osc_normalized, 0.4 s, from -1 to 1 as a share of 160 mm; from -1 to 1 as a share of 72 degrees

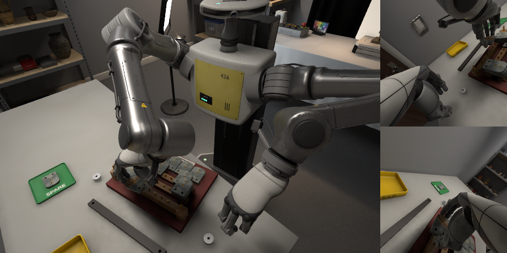R 595 51 94, 2 -8 -100, 26 -96 8, 52, tips 13 18 134, 26 86 136, 7 86 135, -11 45 62. L 527 330 127, 0 -1 -100, -97 23 0, 35, tips 14 -25 134, 25 -76 135, 7 -77 135, -11 -43 71. Base. Camera 771 408 589, -58 -50 -64, -63 78 -4

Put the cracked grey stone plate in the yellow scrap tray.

[0.183, 0.007, -0.015, 0.002, 0.004, 0.199, 0.28, 0.000, 0.000, 0.000, 0.000, 0.000, 0.000, 0.000, 0.000, 0.000, 0.000, 0.000, 0.000, 0.000, 0.000, 0.000, 0.000, 0.000, 0.000, 0.31, 0.000, 0.000, 0.000, 0.000, 0.000, 0.000, 0.000, 0.000, 0.000, 0.000, 0.000, 0.000, 0.000, 0.000, 0.000]
